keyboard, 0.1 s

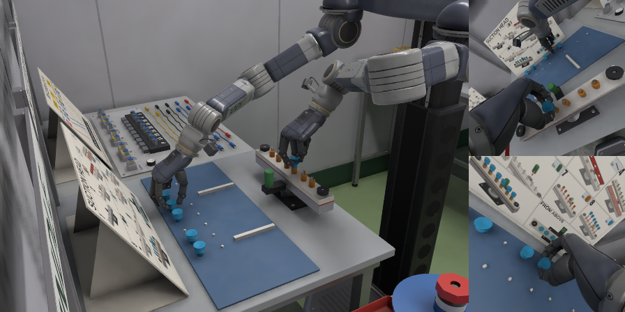R -185 595 938, -1 100 0, -90 0 -44, 23, tips 15 27 124, 24 65 126, 7 66 125, -10 40 66, -21 39 60. L 141 510 996, -1 100 1, 90 0 43, 16, tips 15 -31 124, 24 -62 125, 5 -61 124, -10 -43 57, -22 -42 51. Base. Camera 625, -2 45 90, 100 3 0

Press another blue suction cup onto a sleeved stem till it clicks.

R> x9 thumb 0 1 0 index 0 -2 0 middle 0 -1 0 L> x15
